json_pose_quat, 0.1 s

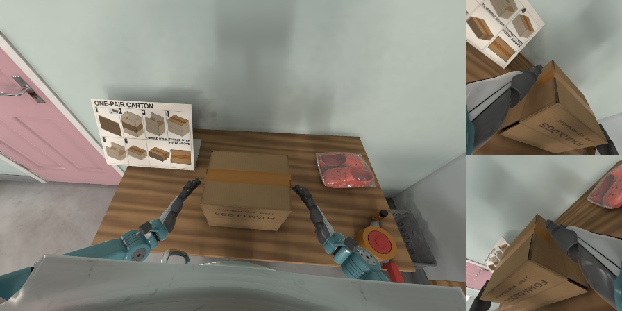R 321 -149 979, 23 97 -6, 94 -23 -26, 30, tips 56 103 74, 26 144 96, 4 153 102. L 321 113 980, 21 -98 -6, -94 -22 26, 30, tips 55 -104 74, 27 -143 97, 4 -153 102. Base. Head 4 54. Camera 92 5 1568, 59 4 -81, 7 -100 0
{"right": {"position": [0.321, -0.149, 0.979], "rotation": [0.493, -0.623, -0.375, -0.478], "gripper": 0.030, "thumb": [0.056, 0.103, 0.074], "index": [0.026, 0.144, 0.096], "middle": [0.004, 0.153, 0.102]}, "left": {"position": [0.321, 0.113, 0.980], "rotation": [0.496, 0.622, -0.379, 0.474], "gripper": 0.030, "thumb": [0.055, -0.104, 0.074], "index": [0.027, -0.143, 0.097], "middle": [0.004, -0.153, 0.102]}, "base": [0.000, 0.000, 0.000], "head": [0.070, 0.942]}

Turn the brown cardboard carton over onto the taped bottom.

{"right": {"position": [0.321, -0.127, 0.977], "rotation": [0.491, -0.622, -0.375, -0.481], "gripper": 0.029, "thumb": [0.056, 0.104, 0.074], "index": [0.026, 0.143, 0.097]}, "left": {"position": [0.321, 0.091, 0.979], "rotation": [0.494, 0.619, -0.382, 0.476], "middle": [0.004, -0.154, 0.102]}, "head": [0.068, 0.943]}
